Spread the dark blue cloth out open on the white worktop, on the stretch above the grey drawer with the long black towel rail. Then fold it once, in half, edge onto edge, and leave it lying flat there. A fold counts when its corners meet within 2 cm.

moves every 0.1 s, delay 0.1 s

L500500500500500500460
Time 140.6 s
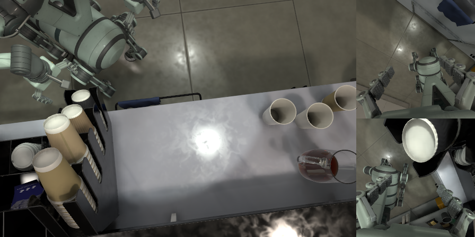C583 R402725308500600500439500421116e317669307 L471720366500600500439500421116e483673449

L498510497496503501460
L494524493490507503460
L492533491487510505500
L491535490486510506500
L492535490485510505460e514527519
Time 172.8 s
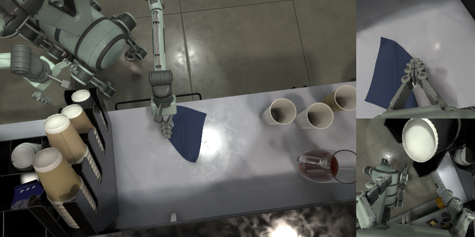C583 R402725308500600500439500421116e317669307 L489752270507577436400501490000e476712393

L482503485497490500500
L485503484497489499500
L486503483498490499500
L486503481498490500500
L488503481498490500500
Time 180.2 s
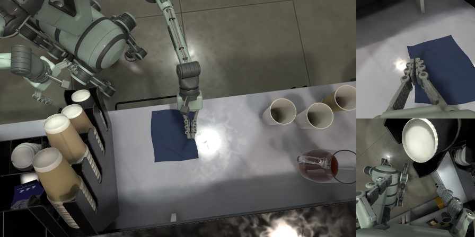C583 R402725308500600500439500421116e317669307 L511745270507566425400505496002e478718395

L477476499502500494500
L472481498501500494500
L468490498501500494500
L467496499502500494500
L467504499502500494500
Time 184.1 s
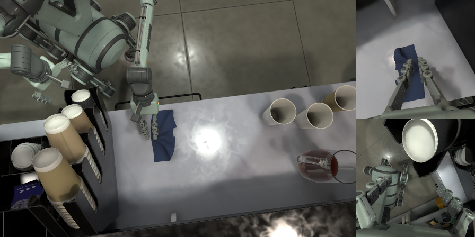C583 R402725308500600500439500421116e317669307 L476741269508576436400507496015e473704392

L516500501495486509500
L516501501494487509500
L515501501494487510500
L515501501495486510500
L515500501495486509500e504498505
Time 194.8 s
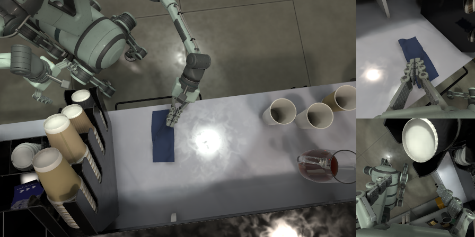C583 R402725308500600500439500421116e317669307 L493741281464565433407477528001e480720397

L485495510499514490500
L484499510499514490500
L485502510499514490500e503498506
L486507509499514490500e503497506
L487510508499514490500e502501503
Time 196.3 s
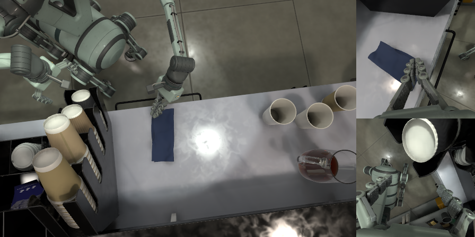C583 R402725308500600500439500421116e317669307 L479750290460578452435514575001e482721400

hold
hold
hold
hold
hold
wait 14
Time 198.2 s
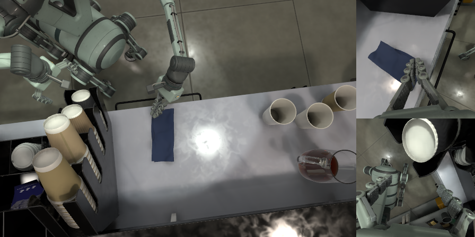C583 R402725308500600500439500421116e317669307 L479750290460578451435514575001e482721400

hold
hold
hold
hold
hold
hold
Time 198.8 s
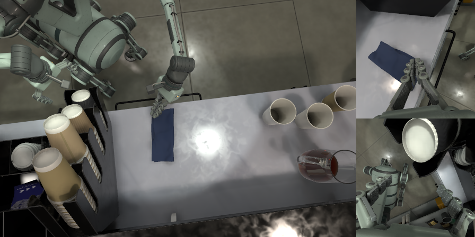C583 R402725308500600500439500421116e317669307 L479750290460578451435514575001e482721400

hold
hold
hold
hold
hold
hold
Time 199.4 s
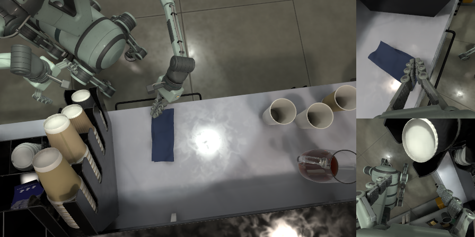C583 R402725308500600500439500421116e317669307 L479750290460578452435514575001e482721400

hold
hold
hold
hold
L500500500500500500512
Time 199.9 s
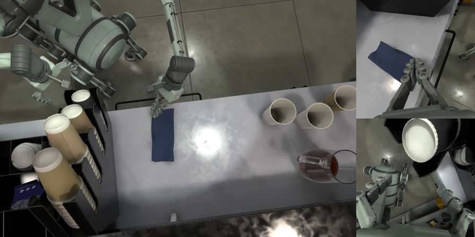C583 R402725308500600500439500421116e317669307 L479750290460578451435514575001e482721400

hold
hold
hold
hold
hold
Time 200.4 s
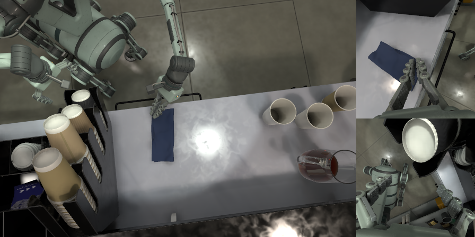C583 R402725308500600500439500421116e317669307 L479750290460578451435514575009e482721400

L500500501
L497503503504498502500
L493505506508495504500
L490504508508495504500
L491500510507496504500
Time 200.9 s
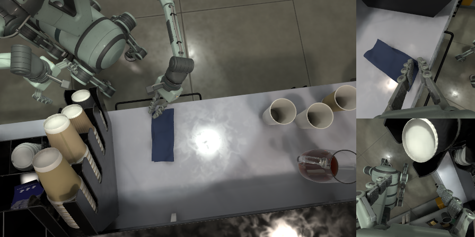C583 R402725307500600500439500421116e317669307 L477751291460580455432507573013e482720399

L494486509504494502500
L499471507501492499500
L501469507499488498500e510481518
L501477508498485498500
L502482510498485498500
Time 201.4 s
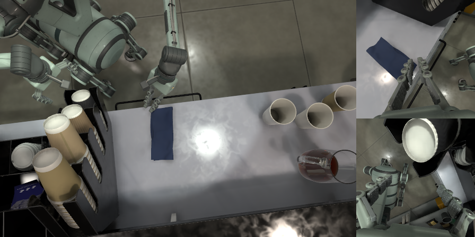C583 R402725308500600500439500421116e317670307 L475742295465581453422502562013e486715405

L502483509498487498500
L501488506499490499500
L501493504500494499500
L500497502500497500500
L500499500
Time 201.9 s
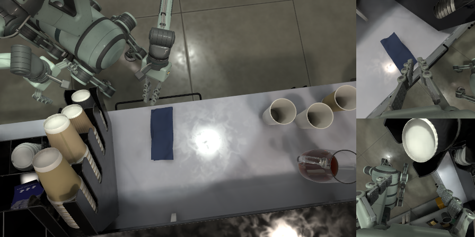C583 R402725308500600500439500421116e317670307 L476734299480581445410507543013e490710415

hold
hold
hold
L504502486497493500487
L508504473495486501500
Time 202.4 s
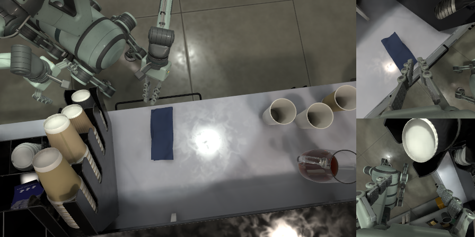C583 R402725308500600500439500421116e317670307 L476734299481580444409507541013e490710415

L509505468494484502500e493498486
L510505468493484502500
L510504469493484501500
L510505469493483501500
L510504468493483501500
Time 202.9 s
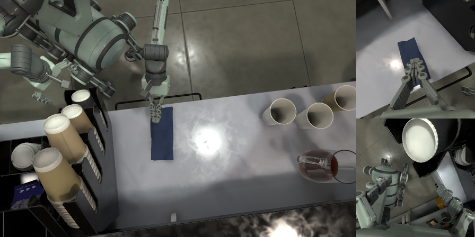C583 R402725308500600500439500421116e317669307 L481737281497573432401507511000e486710407

L510505468493483502500
L510506468493483502500
L510508467493483501500
L511512463493484501500e473504469
L511517462494485501500
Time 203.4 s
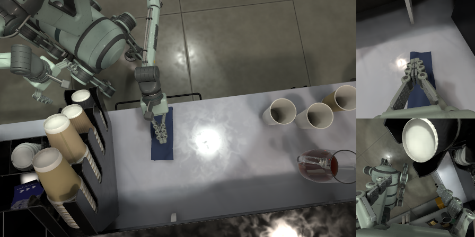C583 R402725308500600500439500421116e317669307 L487740263518564426402503479000e477711395

L511520471495488501500
L510520481497493500500
L509518491498496500500
L505514497
L504510500
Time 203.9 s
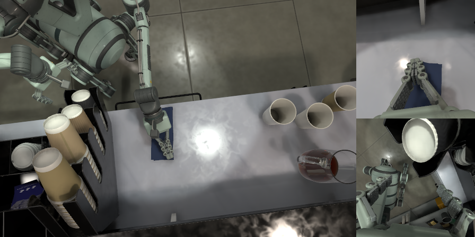C583 R402725307500600500439500421116e317669307 L492751252528561426407500464000e463717381

L503506500500500499500
L502504497
L501502494
L501502495
L500500496
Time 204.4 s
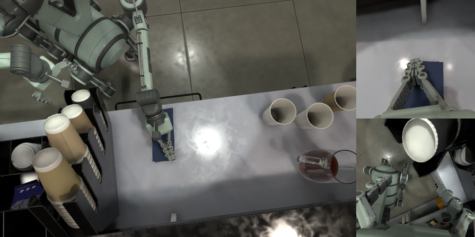C583 R402725308500600500439500421116e317669307 L493753250529560425407500464000e461720380

L500491499
L499479503
L497469516502502501500
L493467529505504501540e531474528
L493470538506505501540e534473534
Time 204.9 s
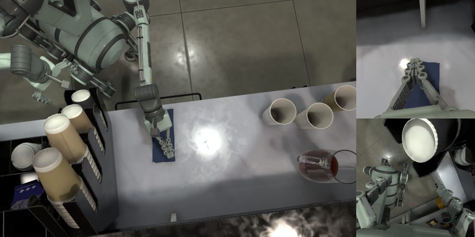C583 R402725307500600500439500421116e317669307 L492743254527562426406500466000e463715382

L491475542507506502540e531478535
L490482545507506503540e529483536
L489488547507506503540e526485536
L489491548507506502540e523488535
L490492548508506502540
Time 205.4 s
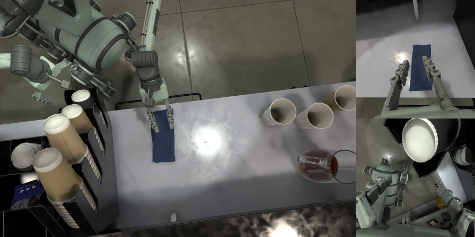C583 R402725308500600500439500421116e317669307 L487732279518571432403501476046e481703402

L490493549508506502540
L490493547507505502540
L491493542507505502535
L492494535506504502500
L494497524504503502500
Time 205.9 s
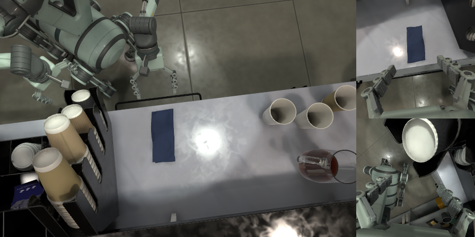C583 R402725308500600500439500421116e317669307 L481727304510579439401501486115e490700421

L496498514503502501500e502496509
L499500507e500495504
hold
hold
hold
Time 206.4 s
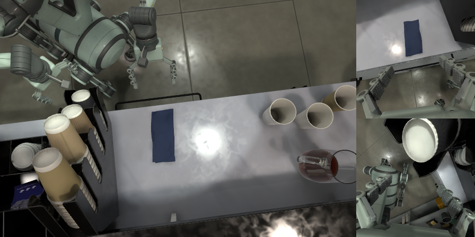C583 R402725308500600500439500421116e317669307 L480727309508581441401501488116e492698426

hold
hold
hold
hold
hold
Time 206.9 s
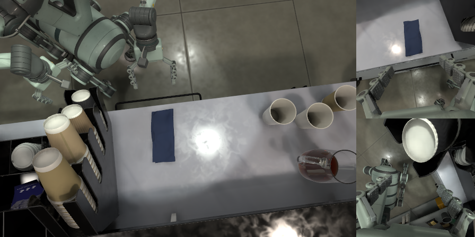C583 R402725308500600500439500421116e317669307 L480727309508581442401501488116e492698426

hold
hold
hold
hold
hold
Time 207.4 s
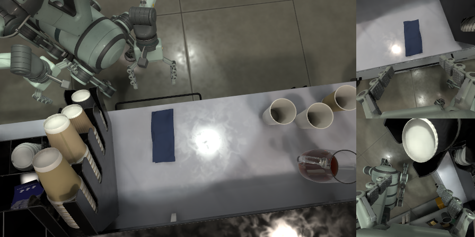C583 R402725308500600500439500421116e317669307 L480727309508581442401501488116e492698426

done
